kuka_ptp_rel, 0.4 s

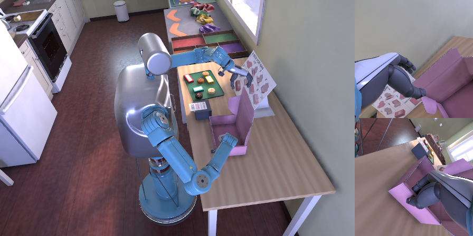R joints 42 47 -59 110 74 -57 -45, 399 -131 64, 13 0 -99, 1 100 0, 4, tips 15 35 124, 21 54 126, 4 54 125. L joints 91 17 -62 104 49 -104 65, 514 36 374, 9 -1 -100, -99 9 -9, 62, tips 15 -8 124, 21 -85 125, 4 -85 125. Torso joints 344. Base. Camera 148 -955 1166, 1 72 -70, 99 -10 -9

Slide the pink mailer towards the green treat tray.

R: PTP_REL {A1 0.27, A2 -0.52, A3 -0.23, A4 0.21, A5 -0.79, A6 -0.40, A7 0.93}
R: GRIP(0.0)
L: PTP_REL {A1 -0.28, A2 0.92, A3 0.37, A4 0.78, A5 0.23, A6 0.12, A7 -0.10}
L: GRIP(62.2)
SET_base({forward -0.5, left 11.0, turn_left 0.93})
